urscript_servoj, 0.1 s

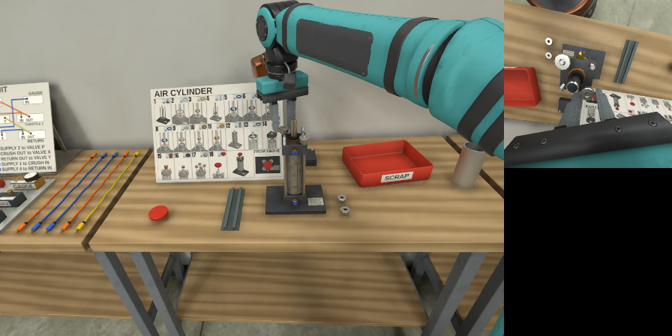R joints -16 -2 90 0 92 7, 613 155 226, -1 1 -100, -15 99 1, 28. Base. Camera -18 317 539, 83 -10 -56, -17 -98 -9
servoj([-0.2715, -0.0335, 1.5661, 0.0082, 1.6098, 0.1196])
rq_move(190)
set_base([0.000, 0.000, 0.0000])

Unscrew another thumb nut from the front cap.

servoj([-0.2713, -0.0353, 1.5666, 0.0002, 1.6086, 0.7035])
rq_move(197)
set_base([0.000, 0.000, -0.0002])
